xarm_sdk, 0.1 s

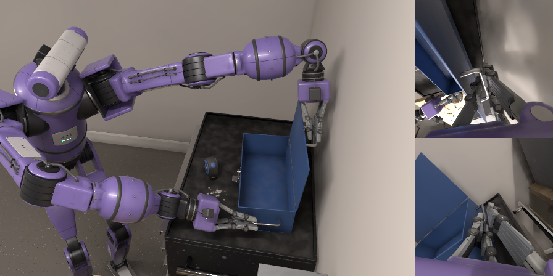R 721 325 1041, 58 77 -26, 34 -52 -78, 3. L 669 605 1214, 37 -15 -92, 65 75 14, 8. Camera 1258 -191 1955, -64 44 -63, 56 83 0
right.set_servo_cartesian([721.4, 325.2, 1040.7, -108.2, -34.5, -26.4])
right.set_gripper_position(23)
left.set_servo_cartesian([669.5, 604.6, 1214.3, 171.6, 22.1, 135.9])
left.set_gripper_position(54)

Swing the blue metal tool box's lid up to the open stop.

right.set_servo_cartesian([721.4, 325.2, 1039.8, -108.4, -34.3, -26.2])
right.set_gripper_position(0)
left.set_servo_cartesian([669.4, 605.9, 1214.3, 171.6, 22.1, 136.4])
left.set_gripper_position(154)
